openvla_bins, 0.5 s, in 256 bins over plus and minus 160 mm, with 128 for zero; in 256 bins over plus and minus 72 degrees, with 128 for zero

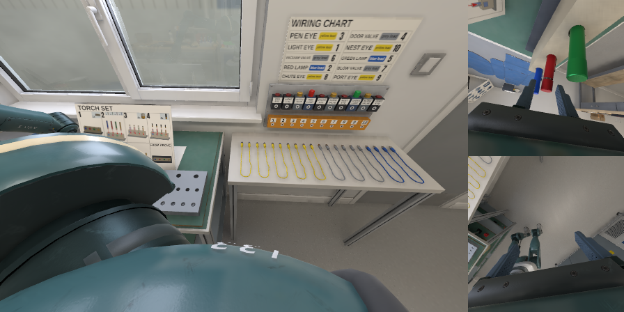R 481 67 51, 0 72 70, 79 43 -44, 110. L -668 39 548, -68 64 36, 25 67 -70, 40. Base. Head 38 44. Camera 583, 0 -72 -70

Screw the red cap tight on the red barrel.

128 128 128 128 128 128 255 129 131 128 135 122 97 92 128 128 128 128 128
